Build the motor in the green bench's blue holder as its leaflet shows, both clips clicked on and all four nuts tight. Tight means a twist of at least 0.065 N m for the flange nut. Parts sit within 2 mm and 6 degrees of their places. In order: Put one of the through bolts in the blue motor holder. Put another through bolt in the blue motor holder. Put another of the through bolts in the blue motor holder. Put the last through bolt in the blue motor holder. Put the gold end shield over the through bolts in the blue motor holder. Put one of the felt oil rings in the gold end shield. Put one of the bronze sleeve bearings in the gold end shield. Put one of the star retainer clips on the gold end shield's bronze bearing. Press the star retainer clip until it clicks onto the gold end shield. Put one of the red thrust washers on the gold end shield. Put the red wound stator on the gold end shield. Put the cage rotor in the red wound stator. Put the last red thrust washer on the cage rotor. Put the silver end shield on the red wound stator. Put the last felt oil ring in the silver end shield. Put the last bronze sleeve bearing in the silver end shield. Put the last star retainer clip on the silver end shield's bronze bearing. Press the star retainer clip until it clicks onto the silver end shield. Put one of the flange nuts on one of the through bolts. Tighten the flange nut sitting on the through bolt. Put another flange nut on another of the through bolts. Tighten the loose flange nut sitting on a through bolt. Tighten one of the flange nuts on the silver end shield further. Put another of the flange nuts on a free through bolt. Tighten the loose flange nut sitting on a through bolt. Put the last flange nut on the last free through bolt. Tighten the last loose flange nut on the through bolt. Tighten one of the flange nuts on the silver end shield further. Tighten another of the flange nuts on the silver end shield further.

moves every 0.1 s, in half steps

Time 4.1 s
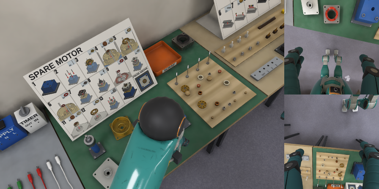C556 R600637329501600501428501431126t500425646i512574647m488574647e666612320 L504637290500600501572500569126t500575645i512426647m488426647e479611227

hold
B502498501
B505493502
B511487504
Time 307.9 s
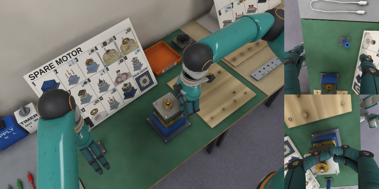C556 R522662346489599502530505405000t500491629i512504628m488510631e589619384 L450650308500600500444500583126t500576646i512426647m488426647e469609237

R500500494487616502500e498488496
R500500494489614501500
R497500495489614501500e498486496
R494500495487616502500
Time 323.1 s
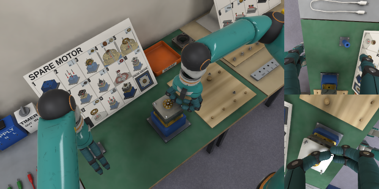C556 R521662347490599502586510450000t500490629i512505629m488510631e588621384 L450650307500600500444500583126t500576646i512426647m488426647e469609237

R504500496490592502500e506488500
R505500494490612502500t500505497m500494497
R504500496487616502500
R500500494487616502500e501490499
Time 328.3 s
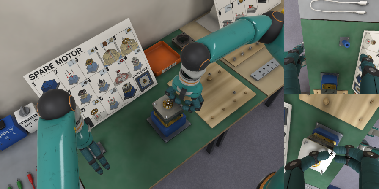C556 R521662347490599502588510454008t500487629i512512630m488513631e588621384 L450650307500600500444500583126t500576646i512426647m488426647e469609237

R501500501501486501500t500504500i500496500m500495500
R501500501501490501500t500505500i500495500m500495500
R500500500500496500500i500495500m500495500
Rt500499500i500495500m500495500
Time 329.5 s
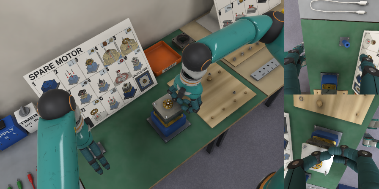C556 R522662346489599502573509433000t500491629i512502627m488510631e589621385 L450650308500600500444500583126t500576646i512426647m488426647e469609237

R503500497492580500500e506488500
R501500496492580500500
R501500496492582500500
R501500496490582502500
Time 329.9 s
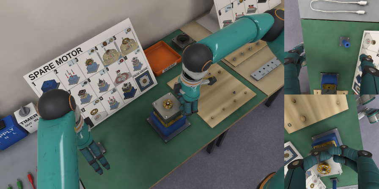C556 R522662346490599502521504402000t500491629i512502627m488510632e589619384 L450650307500600500444500583126t500576646i512426647m488426647e469609237

R500500494490582502500
R500500494493580502500e500488497
R498500496493580502500
R498500496492582500500
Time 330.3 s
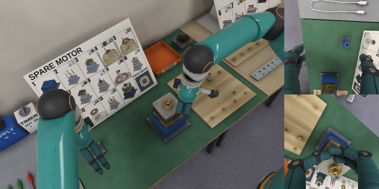C556 R522662345490599502462498408000t500491629i512502627m488510632e589617384 L450650307500600500444500583126t500576646i512426647m488426647e469609237

R497500495492576500500t500507496m500491495e501490499
R497500497496548502500t500502499m500497499
Rt500499500i500501500m500501500
Rt500498500i500502500m500502500
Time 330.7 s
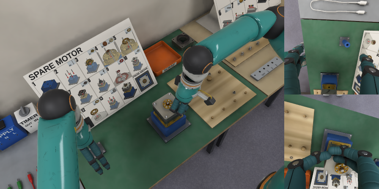C556 R522662344490599503437495423000t500491629i512502627m488510632e589616383 L450650307500600500444500583126t500576646i512426647m488426647e469609237

Rt500496500i500504500m500504500
Rt500497500m500502500
Ri500505501
Ri500505502m500499499
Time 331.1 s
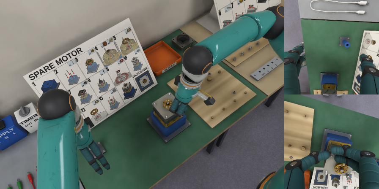C556 R522662344490599503437495422005t500488629i512507628m488513632e589616383 L450650307500600500444500583126t500576646i512426647m488426647e469609237

Ri500505503
hold
hold
R500500503503460500500i500501501
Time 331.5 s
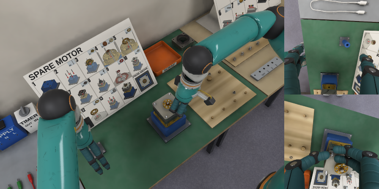C556 R522662344490599502440496420006t500487629i512510630m488512631e589616383 L450650307500600500444500583126t500576646i512426647m488426647e469609237

R502500504507418498500
R500500506510404498500
R499498504510402498500i500501500e503504503
R502500504510402498500
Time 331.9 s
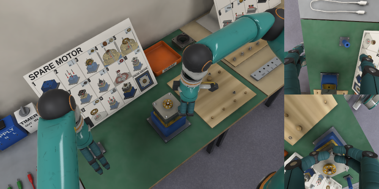C556 R522662345489599502508502400007t500487629i512511631m488512631e589618384 L450650308500600500444500583126t500576646i512426647m488426647e469609237

R502500504510408498500t500504500i500496500m500495500
R500502503506442500500t500505500i500495500
Ri500495500m500495500
R500500500500496500500t500499500i500500499m500499500
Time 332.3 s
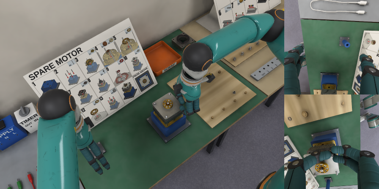C556 R522662346489599501541506409001t500490630i512507631m488509632e589620385 L450650308500600500444500583126t500576646i512426647m488426647e469609237

Rt500503497i500499498m500496497
Rt500507495i500496497m500494495
R500500500500506500500t500509494i500494497m500492495
R501500499497530500500
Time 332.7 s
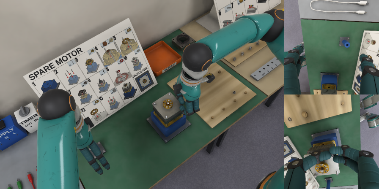C556 R522662346490599501538505408000t500491629i512503628m488510631e589620385 L450650308500600500444500583126t500576646i512426647m488426647e469609237

R501498496494556500500t500509494i500496498m500490494
R501500496493568502500e500490497
R500500494493568502500t500509494m500489494
R500498494492568500500i500498500
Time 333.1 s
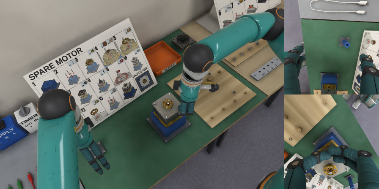C556 R522662345489599502489500401000t500491629i512501627m488510632e590618384 L450650308500600500444500583126t500576646i512426647m488426647e469609237

R500500494493564499500t500507496i500499500m500492496
R500500497497540500500t500502499m500497499
R499500499499516501500t500499500i500501500m500501500
Rt500498500i500503500m500502500
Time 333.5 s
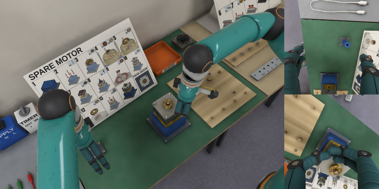C556 R522662345489599502465498406000t500490630i512502627m488510632e589618384 L450650307500600500444500583126t500576646i512426647m488426647e469609237

Rt500497500i500504500m500504500
R500500500m500502500
Ri500505501m500501499
Ri500506502
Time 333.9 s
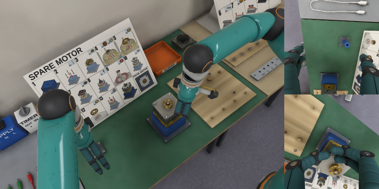C556 R522662345489599501465498406004t500488630i512506628m488512631e589618384 L450650307500600500444500583126t500576646i512426647m488426647e469609237

Ri500505502m500499499
Ri500504502
hold
hold
R500500503504460498500e499498499
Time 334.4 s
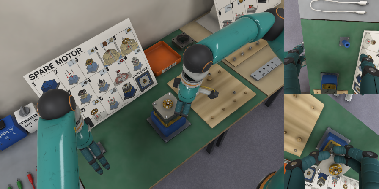C556 R522662345489599501465498406006t500488630i512511630m488512631e589618384 L450650307500600500444500583126t500576646i512426647m488426647e469609237

R500500503508422497500
R500500506510408498500
R500500506510406498500
R500500506508406500500e501504501
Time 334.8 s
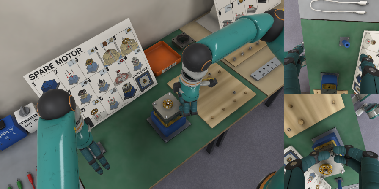C556 R522662346490600502527504404006t500488630i512511630m488512631e589620384 L450650307500600500444500583126t500576646i512426647m488426647e469609237

R499500504508414500500t500505500i500496501m500496500
R500500503506446500500m500495500
R500502500503480500500t500505500i500495500m500495500
Rt500500499i500499499m500499499
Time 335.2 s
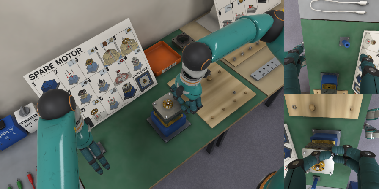C556 R522662346490599501564508424001t500490631i512508631m488509632e589620385 L450650307500600500444500583126t500576646i512426647m488426647e469609237

Rt500504496i500498498m500496497
Rt500507494i500496497m500494496
R500498500500504500500t500510493i500494496m500492495
R501498499497528500500
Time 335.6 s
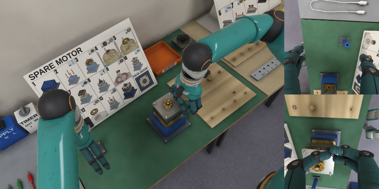C556 R522662346490599502563508423000t500490630i512504628m488509631e589620385 L450650308500600500444500583126t500576646i512426647m488426647e469609237

R503498497494556500500t500510493m500491495
R503498494493568502500i500498500m500490495
R503500494493570502500t500510493e506488500
R501500496493570502500
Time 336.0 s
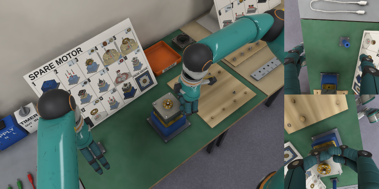C556 R522662346490599502522504403000t500491630i512501627m488510631e589619384 L450650308500600500444500583126t500576646i512426647m488426647e469609237

R501498496494564500500t500508495m500492496
R500500497496540499500t500503499i500500499m500497499
R500500497497514500500t500499500i500501500m500501500
Rt500497500i500503500m500502500
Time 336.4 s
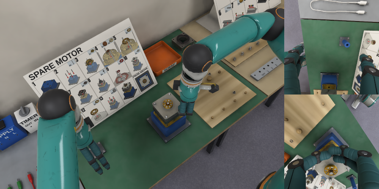C556 R522662345490599502491501400000t500491630i512502627m488510632e589618384 L450650308500600500444500583126t500576646i512426647m488426647e469609237

Rt500496500i500504500m500504500
R500500500m500502500
Rt500499499i500505501
Ri500505502m500499499
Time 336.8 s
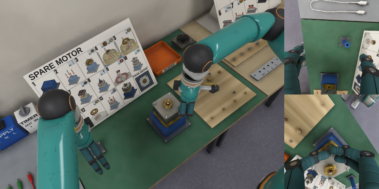C556 R522662345490599501492501400005t500487630i512506627m488513632e589618384 L450650307500600500444500583126t500576646i512426647m488426647e469609237

Ri500505503
hold
hold
R499500501500496500500i500501501
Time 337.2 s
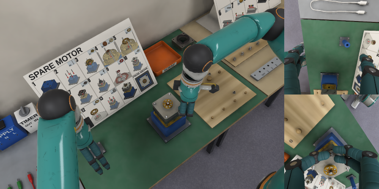C556 R522662345490599501492501400006t500487629i512510630m488512631e589618384 L450650307500600500444500583126t500576646i512426647m488426647e469609237

R499500501503494500500t500504500i500496501m500495500
Rt500505500
R500500500500498500500t500505500i500495500m500495500
Rt500500499i500499499m500499499
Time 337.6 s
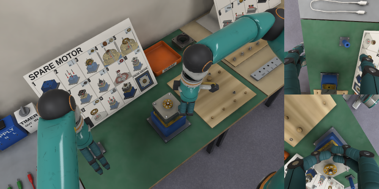C556 R522662345490599502495501400001t500490630i512506631m488509632e589618384 L450650307500600500444500583126t500576646i512426647m488426647e469609237

Rt500503497i500498498m500496497
Rt500507495i500496497m500493495
R500500500500506500500t500509494i500494496m500491495
R501500499497530500500
R500500497494554500500t500509494i500496498m500490494
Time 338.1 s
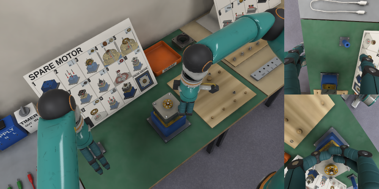C556 R522662345490599502485500401000t500491629i512502627m488510631e589618384 L450650307500600500444500583126t500576646i512426647m488426647e469609237

R498500496493566502500m500489494e500490497
R498500496493570502500
R498500496493570502500t500509494
R498500496493564502500t500507496i500499500m500491496
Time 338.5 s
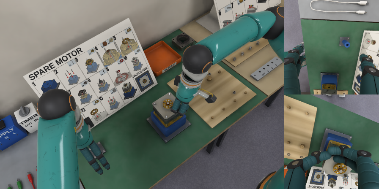C556 R522662345490599502439495421000t500491629i512501627m488510632e589617384 L450650308500600500444500583126t500576646i512426647m488426647e469609237

R497500497496540502500t500503499m500497499
Rt500499500i500501500m500501500
R499500501500502500500t500497500i500502500m500503500
Rt500496500i500504500m500504500
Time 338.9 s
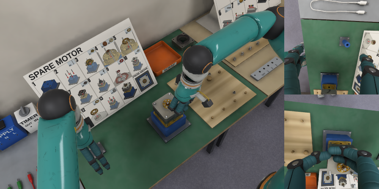C556 R522662344489599502426494433000t500490629i512502627m488511632e589616384 L450650307500600500444500583126t500576646i512426647m488426647e469609237

Rt500497500i500507501m500502500
Rt500499500i500507502m500500499
Ri500506502
Ri500504502m500499499
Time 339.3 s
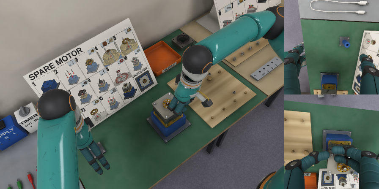C556 R522662344490599502426494433006t500487629i512509629m488512631e589616384 L450650307500600500444500583126t500576646i512426647m488426647e469609237

hold
hold
R500500500503474500500
R501500501504448498500e499500499
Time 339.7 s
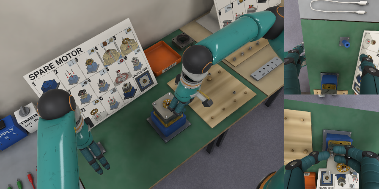C556 R522662344489599502431494428006t500487629i512511630m488512631e589617384 L450650307500600500444500583126t500576646i512426647m488426647e469609237

R503502503507436498500
R503500503507440498500
R501500501504464498500
R500502500500488500500
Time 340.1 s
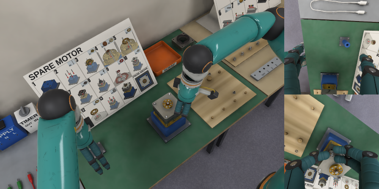C556 R522662345490599502464498407006t500487629i512511630m488512631e589617384 L450650307500600500444500583126t500576646i512426647m488426647e469609237

hold
R500500500500500500500
Rt500504500i500496501m500495500
Rt500505500
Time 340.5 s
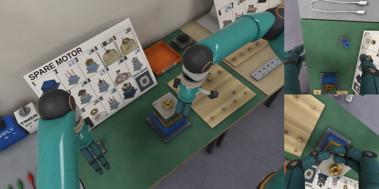C556 R522662345490599502465498406003t500489629i512509631m488510631e589618384 L450650307500600500444500583126t500576646i512426647m488426647e469609237

Rt500505500i500495500m500495500
Rt500500499i500499499m500499499
Rt500507495i500495497m500493496
Rt500513489i500491493m500488491
R500500500500504500500t500518486i500487491m500484489
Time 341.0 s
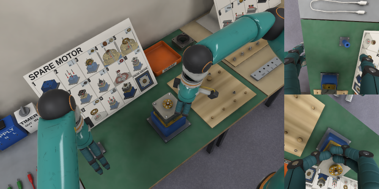C556 R522662345490599502465498406000t500490630i512503628m488509631e589618384 L450650307500600500444500583126t500576646i512426647m488426647e469609237

R499500499497520500500i500491494
R497498497496536502500t500518486i500492496m500482489
R497498497496544502500t500518486m500481488
R497500497496546502500e498488496
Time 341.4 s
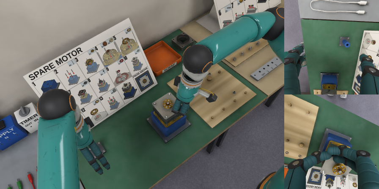C556 R522662345490599502445496417000t500491630i512499627m488510632e589617384 L450650308500600500444500583126t500576646i512426647m488426647e469609237

R497500497494546500500t500519486i500493495m500480488
R497500497496544499500t500515490i500494496m500484491
R497500497497528500500t500505497i500498499m500494497
Rt500499500i500501500m500501500
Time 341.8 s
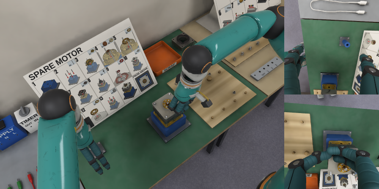C556 R522662344490599502424494436000t500491630i512499627m488510632e589616383 L450650308500600500444500583126t500576646i512426647m488426647e469609237

Rt500497500i500502500m500502500
Rt500496500i500504500m500504500
Ri500509501m500503499
Rt500498499i500509502m500500499
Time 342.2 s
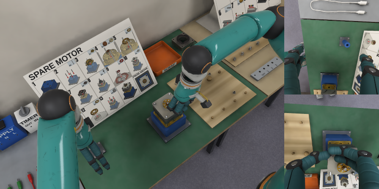C556 R521662344490599502423493436003t500488630i512503627m488513632e589616383 L450650307500600500444500583126t500576646i512426647m488426647e469609237

Ri500508503
hold
hold
R500500503504460498500
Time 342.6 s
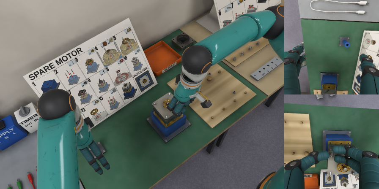C556 R522662344490599502423493436007t500487629i512510630m488512631e589616383 L450650307500600500444500583126t500576646i512426647m488426647e469609237

R502500504510420498500
R503500505511404499500e501504501
R503500505510404498500
R503498505510404498500
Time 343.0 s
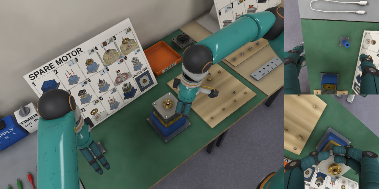C556 R522662345490599502478500402007t500487629i512511630m488512631e589617384 L450650307500600500444500583126t500576646i512426647m488426647e469609237

R500500506508408500500
R500500503506442500500
hold
hold
